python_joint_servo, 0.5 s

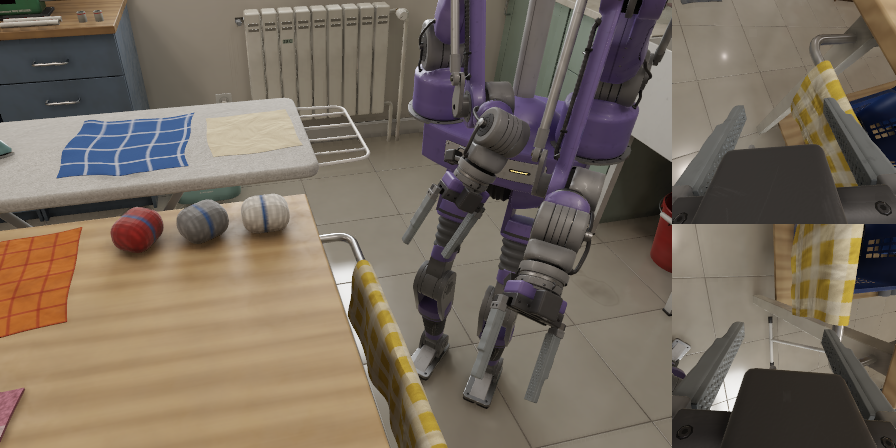R joints -35 31 153 -30 78 -2, 419 -5 823, 39 -29 -88, 55 -69 47, 80. L joints 3 45 155 1 34 33, 640 213 820, 79 4 -61, 39 -81 45, 80. Torso joints 330. Camera 1156 253 1433, -68 -43 -59, -53 85 0
right.servo_j([-0.604, 0.548, 2.668, -0.526, 1.366, -0.037])
right.gripper.move(0.080)
left.servo_j([0.058, 0.792, 2.705, 0.022, 0.589, 0.583])
left.gripper.move(0.080)
torso.move(0.330)

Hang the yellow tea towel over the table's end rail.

right.servo_j([-0.629, 0.497, 2.624, -0.530, 1.376, -0.015])
left.servo_j([0.074, 0.738, 2.687, 0.044, 0.587, 0.555])
